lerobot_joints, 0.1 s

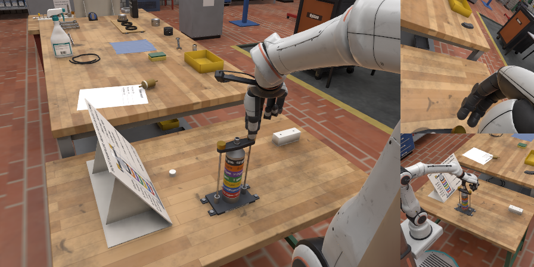R joints 10 -12 128 -35 38 29, 529 -111 268, -1 -1 -100, 85 -52 0, 32, tips 21 40 177, 34 93 178, 9 93 178, -14 57 94, -30 56 84. Torso joints 505. Base. Camera -100 295 725, 78 -30 -55, -34 -94 3
{"j1.pos": 9.6, "j2.pos": -12.3, "j3.pos": 127.6, "j4.pos": -35.0, "j5.pos": 37.8, "j6.pos": 29.4, "grip.pos": 24, "thumb_x.pos": 21.2, "thumb_y.pos": 39.8, "thumb_z.pos": 176.7, "index_x.pos": 34.1, "index_y.pos": 93.1, "index_z.pos": 177.6, "middle_x.pos": 8.9, "middle_y.pos": 93.3, "middle_z.pos": 178.0, "ring_x.pos": -13.9, "ring_y.pos": 57.0, "ring_z.pos": 93.6, "little_x.pos": -30.4, "little_y.pos": 55.7, "little_z.pos": 84.1, "t1.pos": 505.0, "forward.pos": 0.0, "left.pos": 0.0, "turn_left.pos": 0.0}

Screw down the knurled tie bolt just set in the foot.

{"j1.pos": 13.6, "j2.pos": -13.0, "j3.pos": 128.3, "j4.pos": -19.3, "j5.pos": 33.0, "j6.pos": 7.9, "grip.pos": 23, "thumb_x.pos": 20.5, "thumb_y.pos": 39.4, "thumb_z.pos": 176.7, "index_x.pos": 34.0, "index_y.pos": 93.5, "index_z.pos": 177.6, "middle_x.pos": 8.9, "middle_y.pos": 93.6, "middle_z.pos": 177.9, "ring_x.pos": -14.0, "ring_y.pos": 57.7, "ring_z.pos": 93.5, "little_x.pos": -30.1, "little_y.pos": 56.4, "little_z.pos": 83.7, "t1.pos": 505.0, "forward.pos": 0.0, "left.pos": 0.0, "turn_left.pos": 0.0}
